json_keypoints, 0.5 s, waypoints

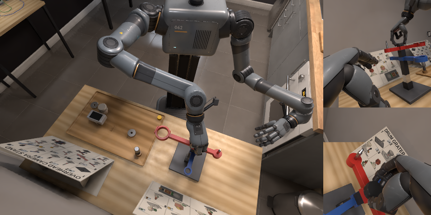R 598 42 288, 1 0 -100, 97 25 1, 30, tips 15 24 123, 26 72 124, 6 69 123, -13 42 57. L 494 353 209, 15 -73 -67, -68 41 -61, 96, tips 17 13 122, 29 -106 123, 6 -107 125, -18 -107 121. Base. Camera 842 -93 976, -51 -3 -86, -8 100 1
{"right": {"points": [597.5, 42.7, 408.0, 574.1, 36.3, 287.9, 622.8, 48.6, 288.2], "thumb": [15.4, 23.7, 123.0], "index": [25.8, 72.3, 124.4], "middle": [5.6, 68.7, 123.3], "ring": [-13.5, 42.2, 56.9]}, "left": {"points": [476.6, 440.4, 288.7, 455.0, 376.8, 173.6, 533.8, 328.7, 243.8], "thumb": [16.9, 12.7, 121.9], "index": [29.1, -106.0, 123.5], "middle": [5.6, -106.9, 124.6], "ring": [-18.0, -107.0, 121.0]}, "base": [0.0, 0.0, 0.000]}

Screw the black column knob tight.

{"right": {"points": [598.7, 44.4, 407.8, 584.9, 54.9, 287.8, 612.1, 31.9, 287.9], "thumb": [21.4, 50.7, 115.0], "index": [25.0, 57.7, 121.1], "middle": [5.6, 58.3, 119.9], "ring": [-13.5, 43.2, 55.8]}, "left": {"points": [476.7, 441.0, 288.5, 455.1, 377.3, 173.5, 533.9, 329.3, 243.7]}, "base": [-0.1, -0.1, 0.000]}
